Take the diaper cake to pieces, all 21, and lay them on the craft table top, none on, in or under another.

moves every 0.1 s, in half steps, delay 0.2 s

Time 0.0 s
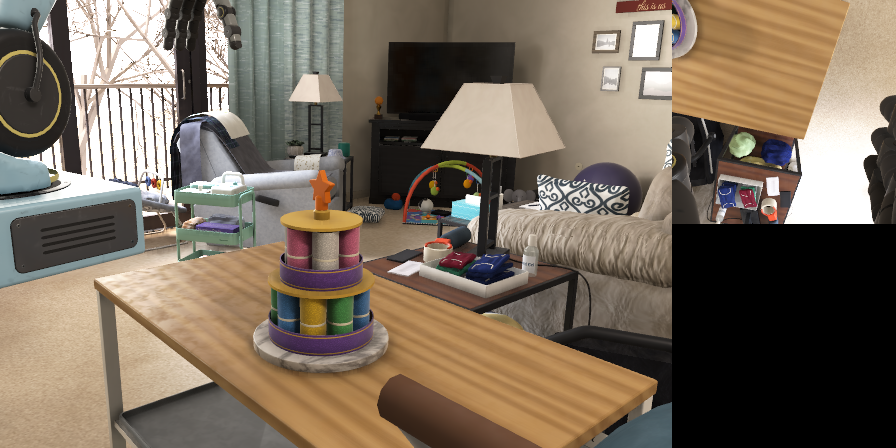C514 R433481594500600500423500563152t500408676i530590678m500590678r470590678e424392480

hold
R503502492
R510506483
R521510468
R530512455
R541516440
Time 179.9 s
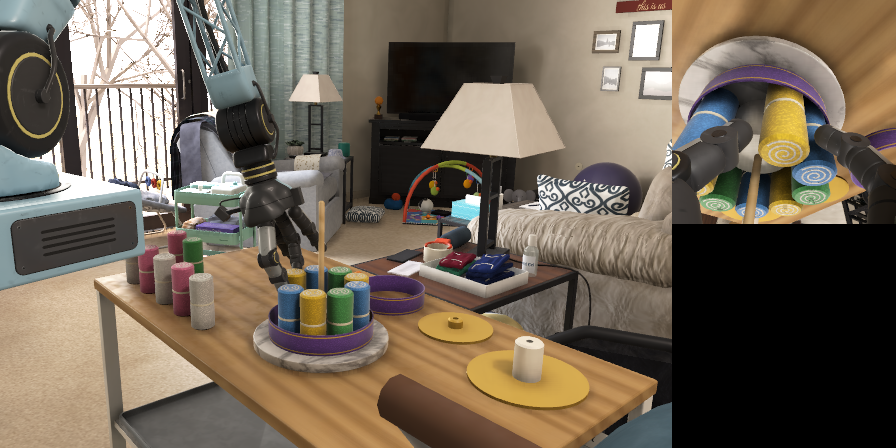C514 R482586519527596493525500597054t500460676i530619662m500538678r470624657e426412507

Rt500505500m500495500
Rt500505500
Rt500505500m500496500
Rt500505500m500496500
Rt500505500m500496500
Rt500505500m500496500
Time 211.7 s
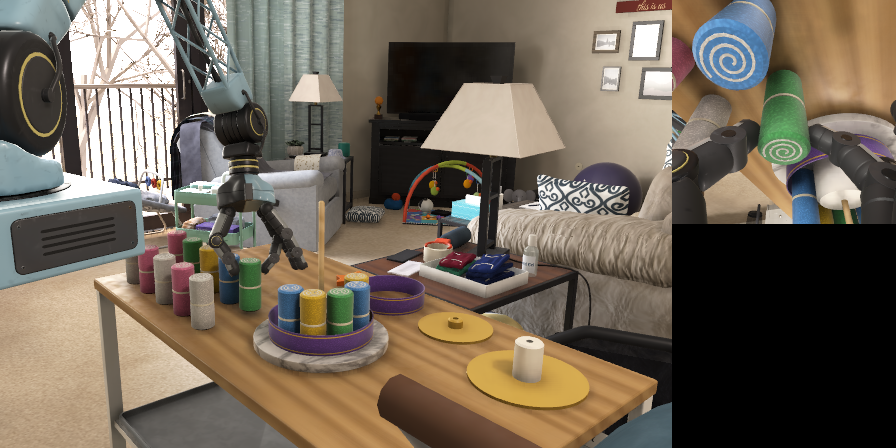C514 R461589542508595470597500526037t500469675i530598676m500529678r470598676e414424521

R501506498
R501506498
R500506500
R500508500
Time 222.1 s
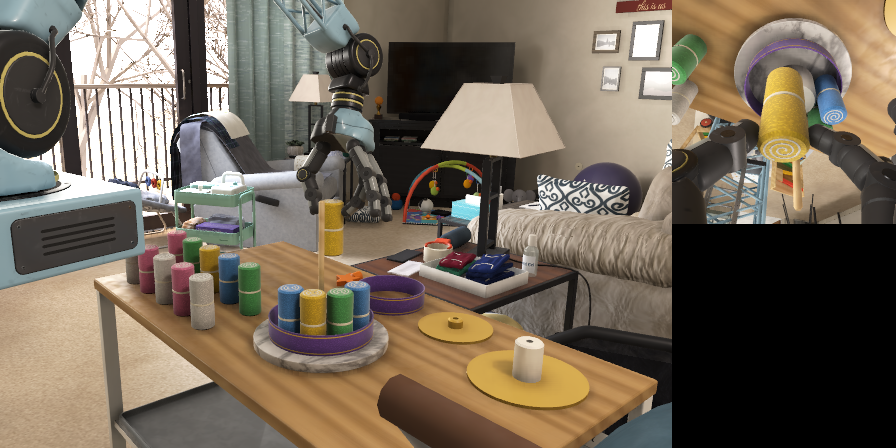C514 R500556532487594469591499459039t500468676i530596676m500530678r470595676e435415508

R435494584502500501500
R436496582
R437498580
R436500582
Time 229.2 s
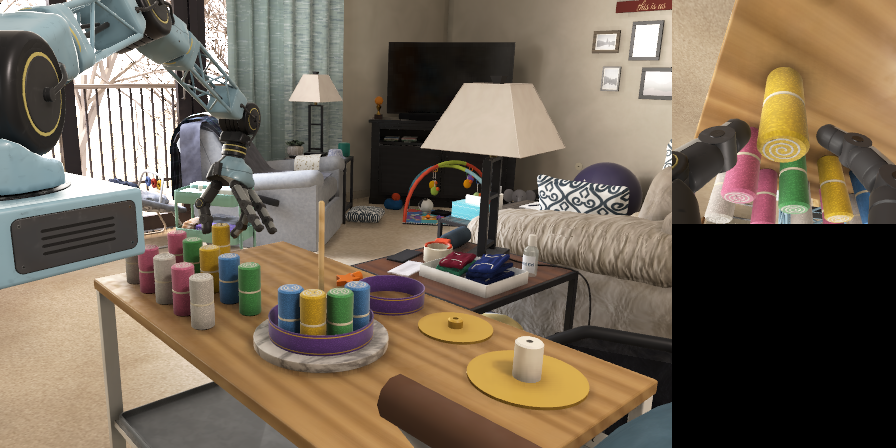C514 R433591622486594469591500459058t500458676i530625657m500540678r470623659e409472546

R506432495
R515430483500502500500
R535440466500504500500
R551458446500506500500
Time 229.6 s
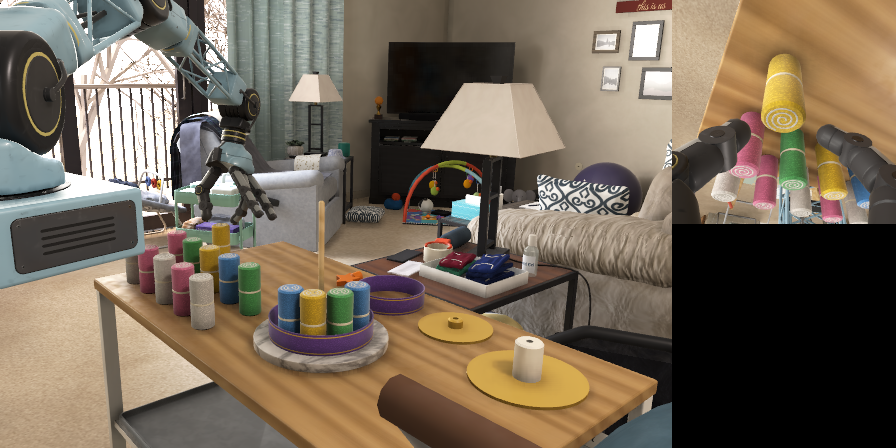C514 R433581621486594469591500459058t500458676i530625657m500540678r470623659e409465544

R568478430500508500500
R575488423500510500500
R577492417498510499500
R578492416498510499500
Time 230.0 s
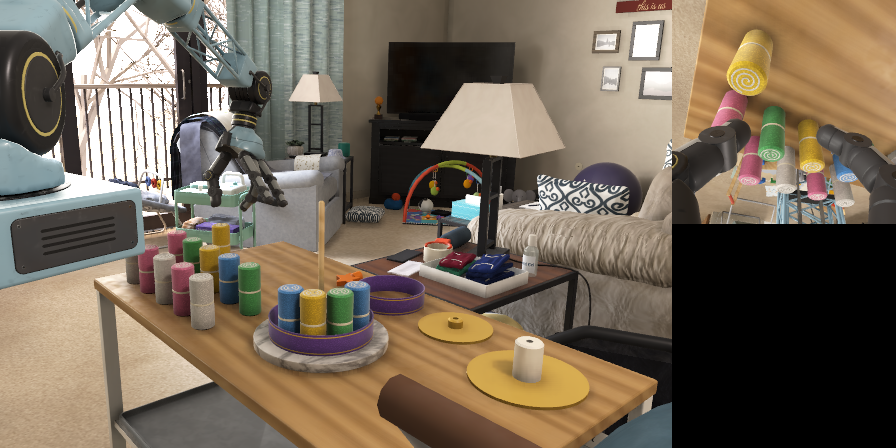C514 R442572612485594471589500455058t500458676i530625657m500540678r470623659e411452539

R573492417498510499500e523458475
R574492418500510500500e525462476
R570494420500510500500
R571492423498510499500
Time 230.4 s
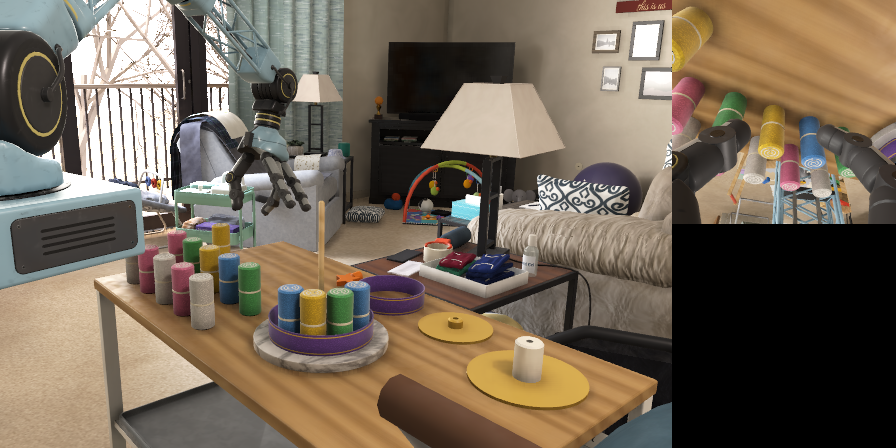C514 R457570595483594472586500449058t500458676i530625657m500540678r470623659e417442533

R571492423498510499500
R573490422498510499500
R576490419500510500500
R576492419500510500500
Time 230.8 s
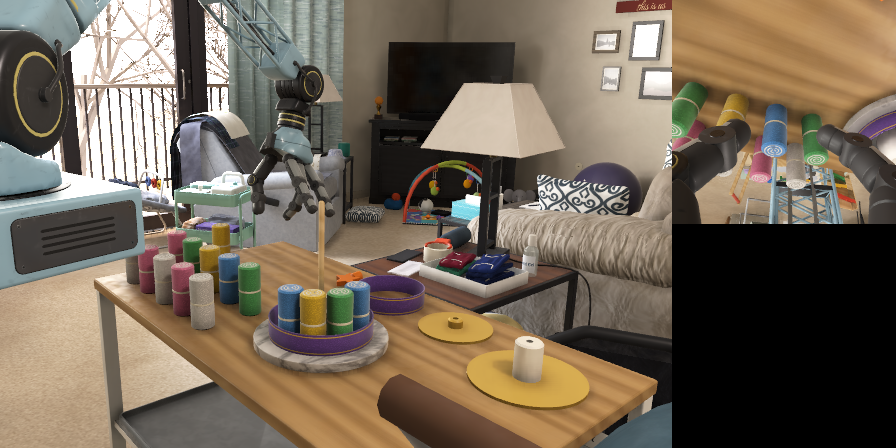C514 R471569580481594473582500443058t500458676i530625657m500540678r470623659e423435528

R576494419500510500500
R575494416498510499500
R575492416498510499500
R575492416498510499500
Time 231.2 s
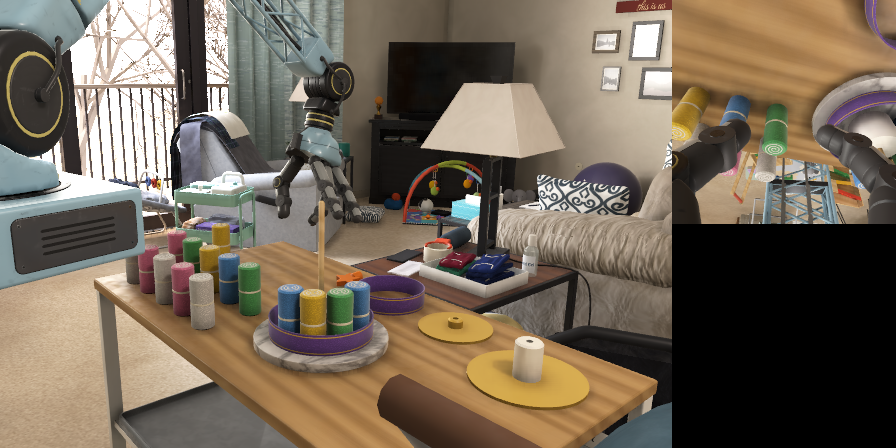C514 R486568564479594475578501437058t500458676i530625657m500540678r470623659e432430523

R576492419500512500500
R574492418501512498500e541492478
R572494414501512498500
R567496410500514497500
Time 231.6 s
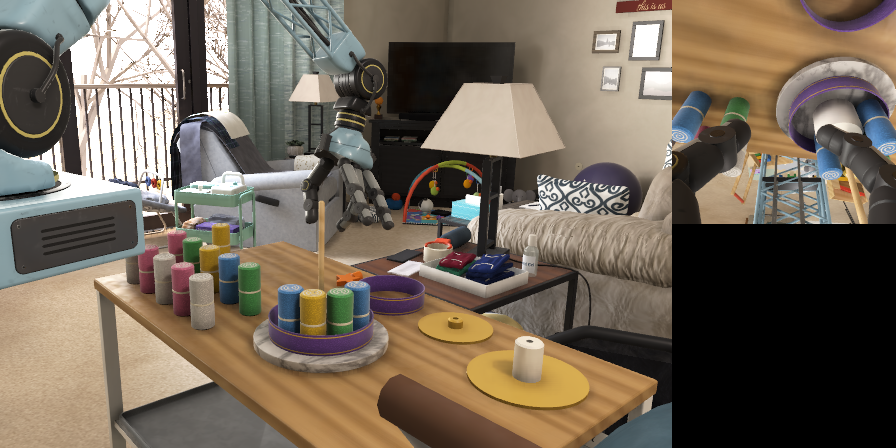C514 R501566547477594476573500431058t500458676i530625657m500540678r470623659e441427518

R559498405498520499500
R547502398500526500500
R532506397501530498500
R521510396502532497500
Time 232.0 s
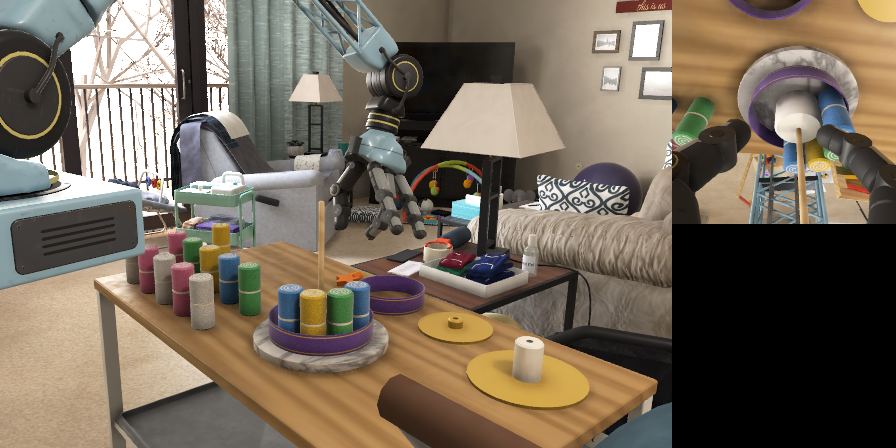C514 R515565529476595479565500424058t500458676i530625657m500540678r470623659e449425512

R498512407500524497500
R476512424500514500500
R466516448
R473526468498502499500
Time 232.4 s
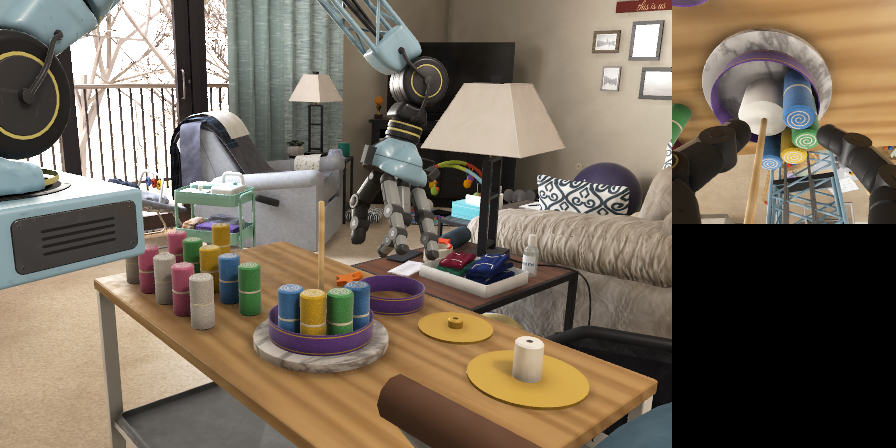C514 R519567509473595486548500413058t500458676i530625657m500540678r470623659e455421505

R485530487498500499500
R492526497
R498514499
hold
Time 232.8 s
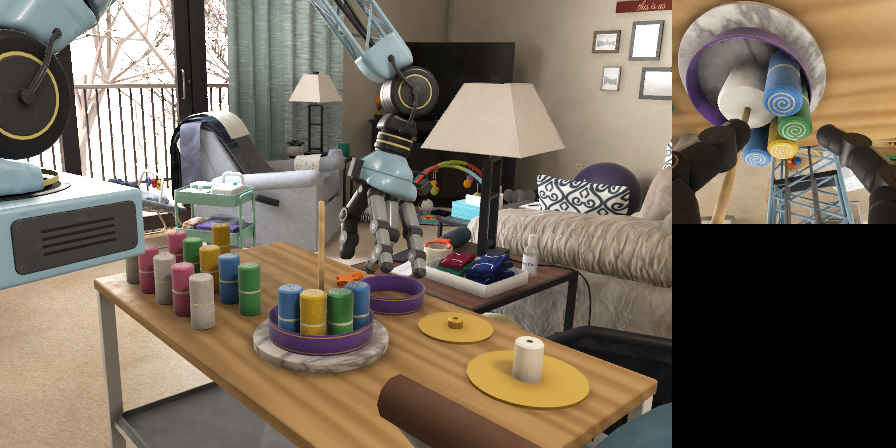C514 R514572502473595486546500411058t500458676i530625657m500540678r470623659e455420504

hold
hold
R500508500
R500518500
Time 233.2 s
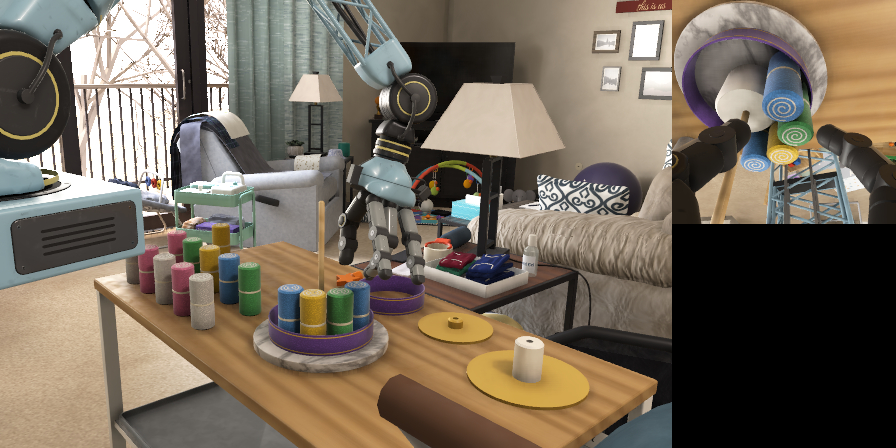C514 R513574502473595486546500411058t500458676i530625657m500540678r470623659e456421504

R502528501
R503530502
R502534501
R502536501
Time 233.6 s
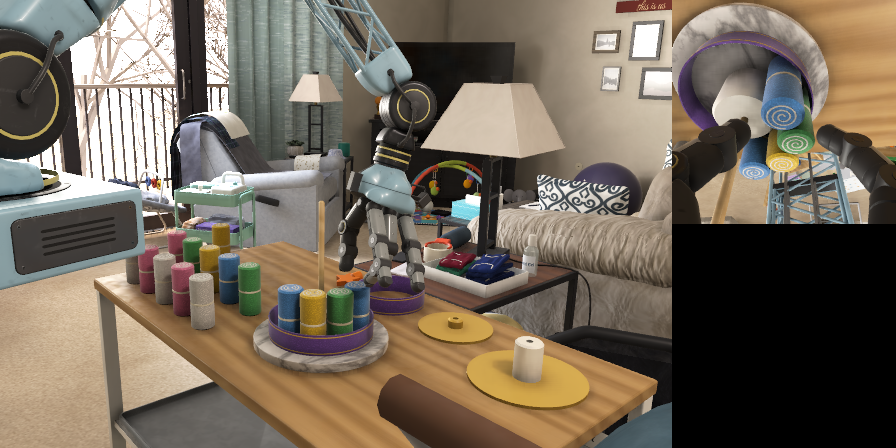C514 R514578502473595486546500411058t500458676i530625657m500540678r470623659e458423505

R502532501
R502526501e508518513
R500516500e503514510
R499510502
